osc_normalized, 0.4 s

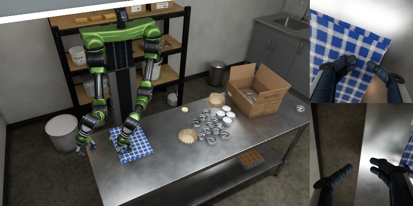R 580 -463 115, 0 2 -100, -22 97 2, 40, tips 0 -29 145, 12 28 147, -12 28 147. L 606 -232 21, 0 2 -100, 21 -98 -2, 26, tips 0 22 146, 12 -21 146, -12 -21 147. Camera 1586 -471 1241, -70 33 -63, 43 90 0

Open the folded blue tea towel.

[0.000, 0.000, 0.000, 0.000, 0.000, 0.000, 0.36, 0.000, 0.000, 0.000, 0.000, 0.000, 0.000, 0.000, 0.000, 0.000, 0.000, 0.000, 0.000, 0.000, 0.000, 0.000, 0.91, 0.000, -0.058, -0.025, 0.000, 0.042, -0.012, 0.000, 0.044, -0.012]
